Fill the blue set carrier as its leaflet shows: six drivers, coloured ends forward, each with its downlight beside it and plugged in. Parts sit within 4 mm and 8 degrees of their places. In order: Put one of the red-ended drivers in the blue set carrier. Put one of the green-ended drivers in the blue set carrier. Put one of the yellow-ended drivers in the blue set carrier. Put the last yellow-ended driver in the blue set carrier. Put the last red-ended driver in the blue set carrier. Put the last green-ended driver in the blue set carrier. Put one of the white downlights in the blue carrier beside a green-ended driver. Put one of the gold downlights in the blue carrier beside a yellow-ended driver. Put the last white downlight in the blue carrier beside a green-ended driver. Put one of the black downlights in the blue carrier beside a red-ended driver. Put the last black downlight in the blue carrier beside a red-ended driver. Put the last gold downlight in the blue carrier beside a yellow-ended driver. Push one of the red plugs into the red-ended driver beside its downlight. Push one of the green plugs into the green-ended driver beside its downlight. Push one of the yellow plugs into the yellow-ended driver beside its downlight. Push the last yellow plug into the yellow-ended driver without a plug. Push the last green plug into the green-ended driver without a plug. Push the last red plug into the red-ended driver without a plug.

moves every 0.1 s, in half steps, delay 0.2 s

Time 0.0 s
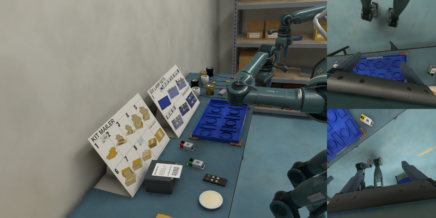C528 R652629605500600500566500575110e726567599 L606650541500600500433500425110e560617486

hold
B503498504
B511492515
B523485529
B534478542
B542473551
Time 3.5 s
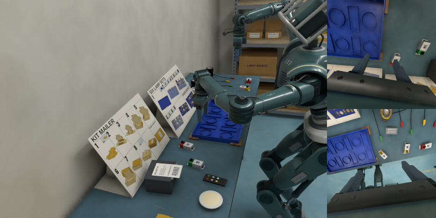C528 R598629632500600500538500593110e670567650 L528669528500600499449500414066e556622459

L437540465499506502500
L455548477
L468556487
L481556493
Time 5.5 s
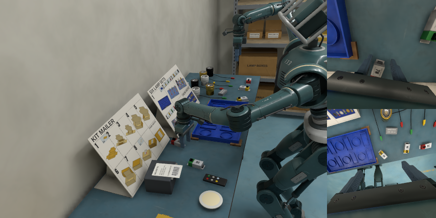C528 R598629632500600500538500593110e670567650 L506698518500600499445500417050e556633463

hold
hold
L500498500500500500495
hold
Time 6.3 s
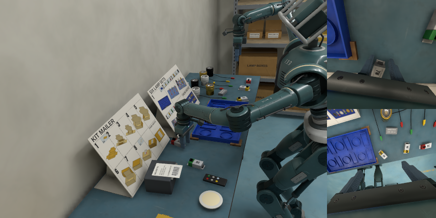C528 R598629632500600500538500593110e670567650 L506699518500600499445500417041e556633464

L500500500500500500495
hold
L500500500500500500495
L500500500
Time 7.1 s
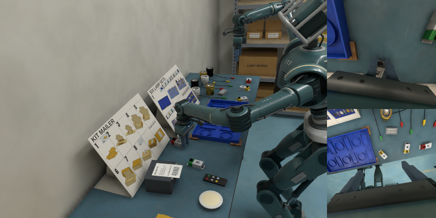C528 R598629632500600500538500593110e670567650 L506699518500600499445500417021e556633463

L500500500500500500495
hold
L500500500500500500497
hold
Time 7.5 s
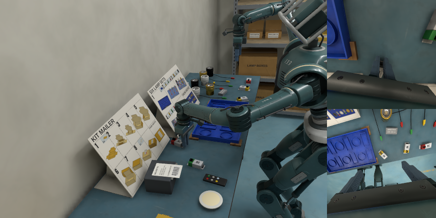C528 R598629632500600500538500593110e670567650 L506699518500600499445500417011e556633463

L500500500500500500497
hold
hold
hold
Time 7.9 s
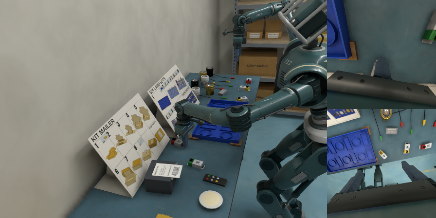C528 R598629632500600500538500593110e670567650 L506699518500600499445500417000e556633463

L500484500
L499466502
L499444502
L501432502500496500500
L503440505500488500500
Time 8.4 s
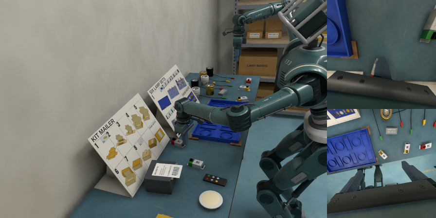C528 R598629632500600500538500593110e670567650 L506695518500600499445500417000e556631463

L506462508500480500500
L510484509500470500500
L511494512500464500500
L513500512500462500500e500494500
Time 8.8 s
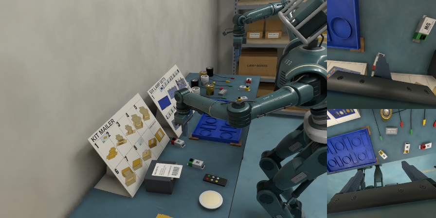C528 R598629632500600500538500593110e670567650 L506684520500600500454499411000e556627462

L515500515500462500500
L513500514500464500500
L513502514502464499500
L513502514502462501500
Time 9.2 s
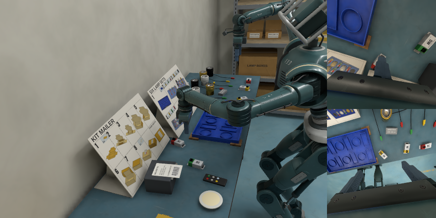C528 R598629632500600500538500593110e670567650 L509683522500600499477499403000e555627463

L513500514500462500500
L513500514500464500500
L513500514500464500500
L513500514500462500500
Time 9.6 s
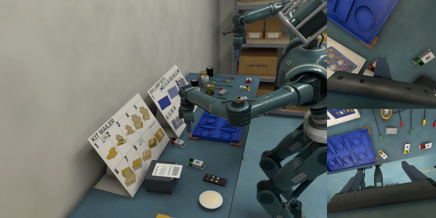C528 R598629632500600500538500593110e670567650 L512683525500600500508500400000e555627463

L513498514501462498500
L513500514501462498500
L515500515500464500500
L515500515500464500500
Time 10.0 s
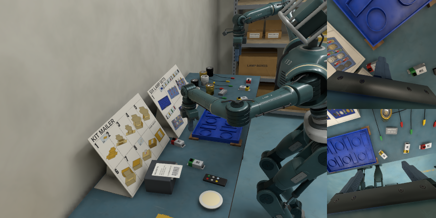C528 R598629632500600500538500593110e670567651 L514683528500600500535500406000e555628465

L513500514500462500500
L513500514500462500500
L513500514500462500500
L513500514500462500500
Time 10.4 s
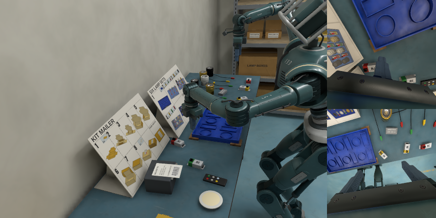C528 R598629632500600500538500593110e670567651 L517684531500600500556500417000e555628465

L511500513500464500500
L513500514500464500500
L513500514500462500500
L513500514500462500500
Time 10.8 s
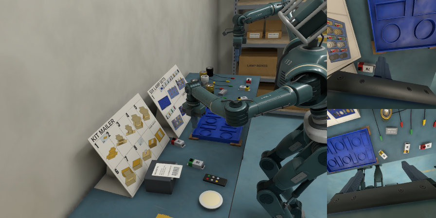C528 R598629632500600500538500593110e670567650 L520683534500600500579500438000e554629467

L513500512500464500500
L513500512500464500500
L513500514500462500500
L513500514500462500500
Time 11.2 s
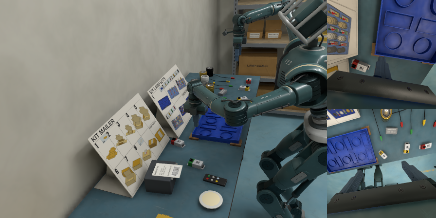C528 R598629632500600500538500593110e670567650 L522683536500600500591500459000e554630468

L513500514500462500500
L513500514500464500500
L513500514500464500500e498496508
L513500514500462500500
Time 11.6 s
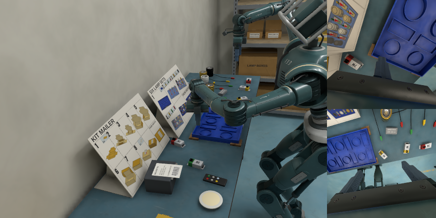C528 R598629632500600500538500593110e670567650 L525683539500600500599500486000e554630470

L513498514502462501500
L513500514500464500500
L513500514500462500500
L513500514500462500500
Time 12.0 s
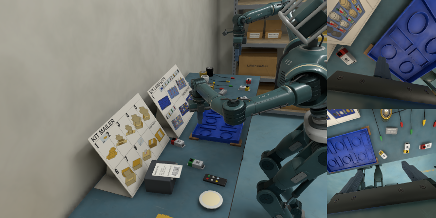C528 R598629632500600500538500593110e670567650 L528683542500600501599500517000e553630472

L513500514500462500500
L513500514500464500500
L513500514500464500500
L513500514500462500500
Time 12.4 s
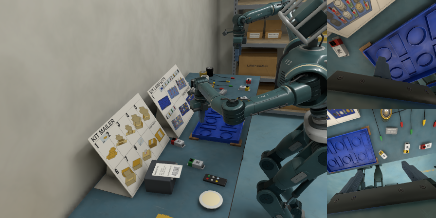C528 R598629632500600500538500593110e670567650 L531683545500600500590500543000e553631474

L513500514500462500500
L514504517500462500500
L516510517500464500500
L519520522500464500500
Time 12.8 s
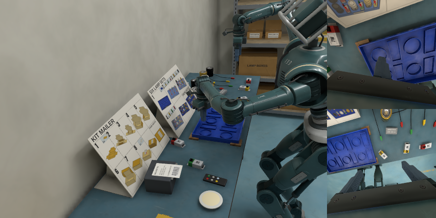C528 R598629632500600500538500593110e670567650 L534683548500600500575500566000e553632477

L519530528500464500500
L520534531500464500500
L521532529500466500500
L517526521502472501500
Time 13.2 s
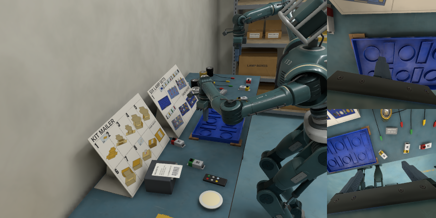C528 R598629632500600500538500593110e670567650 L537688554500600500555500584000e553636481

L513518514502480501500
L507510506
L501502502500498500500
hold
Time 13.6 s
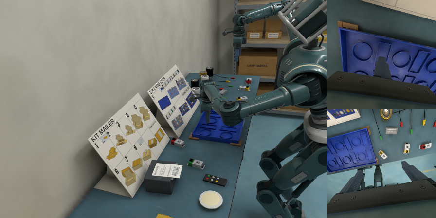C528 R598629632500600500538500593110e670567650 L541693558499600501539500592000e554639484

hold
L501490498500500500508
L499480496500500500518
L496464493
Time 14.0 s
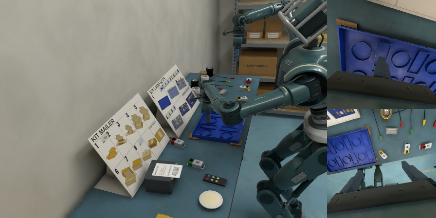C528 R598629632500600500538500593110e670567650 L541693558500600501538500592000e554639484

L491454487500500500520
L479458479500502500500
L463470469500506500508
L444484457500508500500
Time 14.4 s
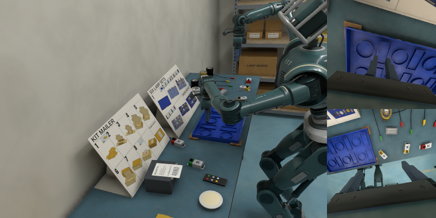C528 R598629632500600500538500593110e670567651 L539685556499600501539500592029e553634481

L428496448500510500507
L420502444500510500500
L419504443500510500506
L419502443500512500500
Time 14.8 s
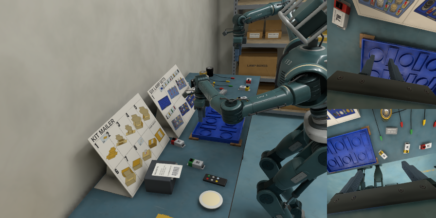C528 R598629632500600500538500593110e670567651 L527682546500600501544500590042e553632475

L420502444500512500506
L422502444500510500500
L426506447499510502500
L440518456499508502500
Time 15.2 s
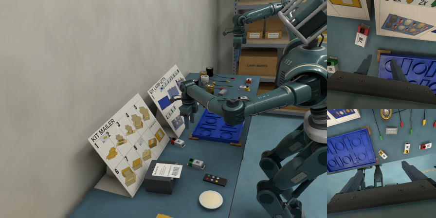C528 R598629632500600500538500593110e670567651 L512683536500600501551499586054e553631473

L459530463
L476532476
L487524486499500502505
L495514494
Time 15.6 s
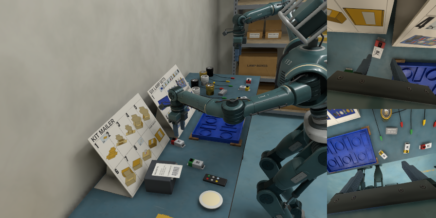C528 R598629632500600500538500593110e670567651 L498687525500600501555499583054e553631474

hold
L500502500500500500497
L500500500
hold
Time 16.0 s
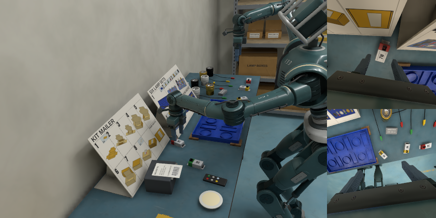C528 R598629632500600500538500593110e670567651 L497690524499600501555500583059e553632474

hold
hold
L498508501500502500500
L497518503500504500494
L494532505498508499500
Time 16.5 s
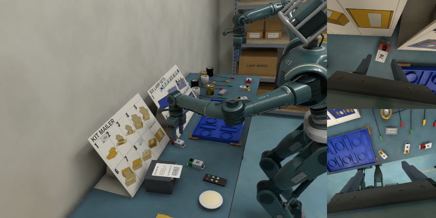C528 R598629632500600500538500593110e670567650 L497690524500600501556500583056e553632474

L494540507498510499495
L494536505500508500500
L495526503500506500500
L498512501
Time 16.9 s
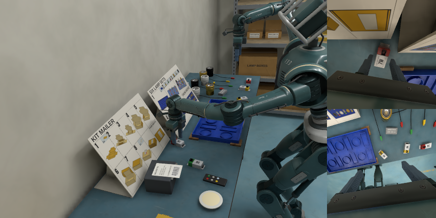C528 R598629632500600500538500593110e670567651 L496698525500600500560500580048e553635478

hold
hold
L500500500500500500495
hold
hold
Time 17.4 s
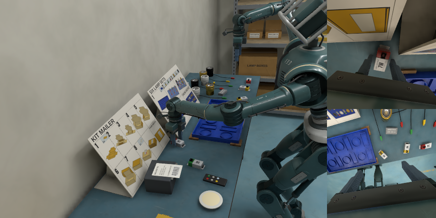C528 R598629632500600500538500593110e670567650 L496699525500600500562500579048e553636479

L500500500500500500495
hold
L500500500500500500495
hold
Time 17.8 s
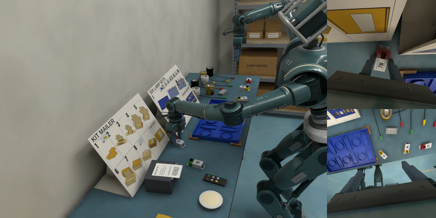C528 R598629632500600500538500593110e670567651 L496699525500600500562500579038e553636479

L500500500500500500495
hold
L500500500500500500495
hold
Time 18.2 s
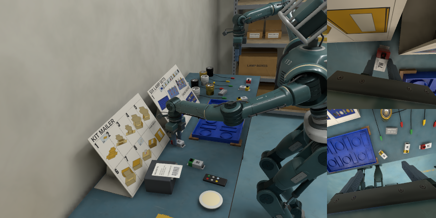C528 R598629632500600500538500593110e670567651 L496699525500600500562500579033e553636479

L500500500500500500504
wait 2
L502484499
L504466499
L507442498
L511430499500504500500
L516442501500514500500
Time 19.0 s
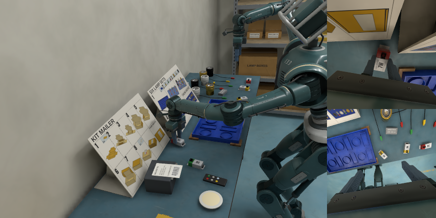C528 R598629632500600500538500593110e670567651 L496694525500600500562500579032e553633476

L522464504500524500500
L525484507501532498500
L527494508501536498500
L529500508500538500500
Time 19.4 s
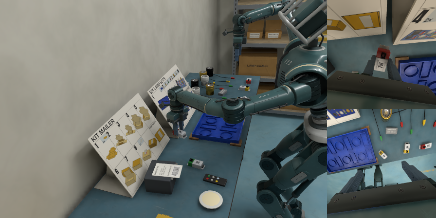C528 R598629632500600500538500593110e670567651 L500684525499600500571500571032e553630472

L527502508500538500500
L527500508500538500500
L527500508501538498500
L527500508501538498500
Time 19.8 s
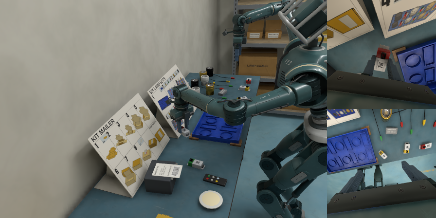C528 R598629632500600500538500593110e670567651 L505684527500600500586500551032e554630470

L529500508500538500500
L528498510500538500500
L528498510500538500500
L526498510500538500500
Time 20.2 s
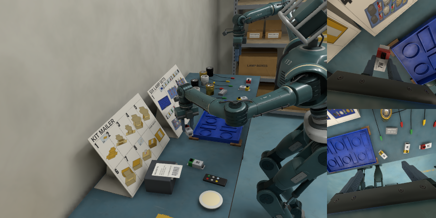C528 R598629632500600500538500593110e670567651 L512684529500600500598500521032e555630467

L526500510500538500500
L523500513501538498500
L520500516501538498500
L519500520500538500500
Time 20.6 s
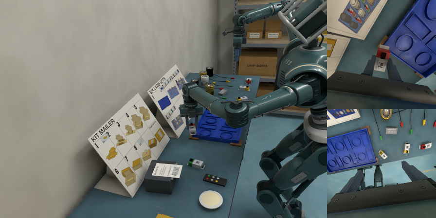C528 R598629632500600500538500593110e670567651 L517683531500600500600500493032e555630466

L517498520500538500500
L517498520500538500500
L517500520500538500500
L517502520500538500500
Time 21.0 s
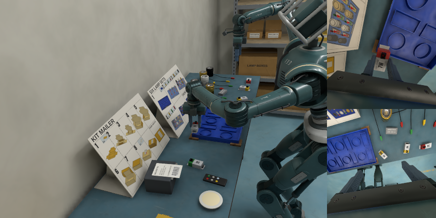C528 R598629632500600500538500593110e670567651 L521683535500600500595500469032e554630468

L517500520500538500500
L518498518500538500500
L520498518500540500500
L519500520500538500500
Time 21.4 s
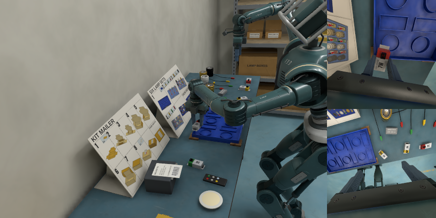C528 R598629632500600500538500593110e670567650 L525683539500600500580500441032e554630470

L519500520500538500500
L518500518500538500500
L518500518500538500500
L517500520500540500500
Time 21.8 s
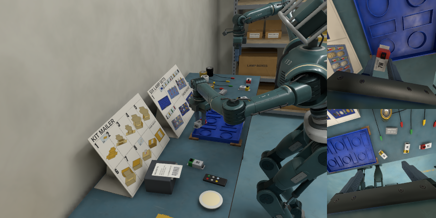C528 R598629632500600500538500593110e670567650 L529683544500600500561500420032e553630473

L517500520500538500500
L517500520500538500500
L519500520500538500500
L519500520500538500500
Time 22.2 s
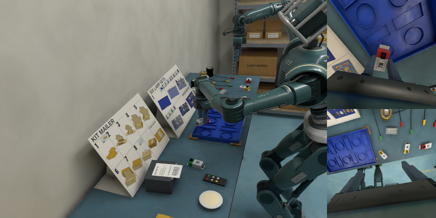C528 R598629632500600500538500593110e670567650 L532683547500600500539500408032e553630475

L517500520500538500500
L518500518500538500500
L518502518500538500500
L515510519500538500500
